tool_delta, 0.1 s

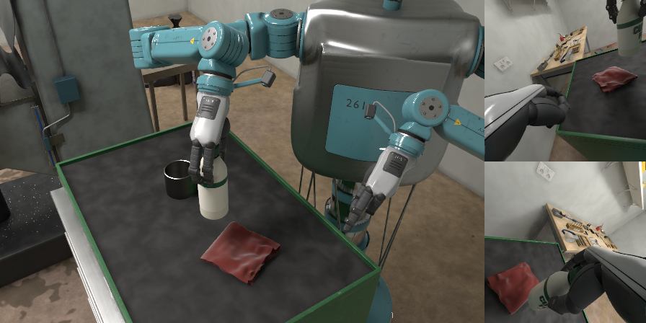R -53 495 628, 0 100 1, -34 1 -94, 47, tips 15 13 124, 21 75 125, 4 76 125. L 233 587 618, -24 97 10, 39 0 92, 0, tips 33 -78 95, 29 -110 121, 5 -40 64. Camera 687, 0 61 80, 100 0 0

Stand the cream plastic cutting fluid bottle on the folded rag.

R539511517499500496485t501520497i499489498m500492498 L500500500t500500500i500500501m500500500
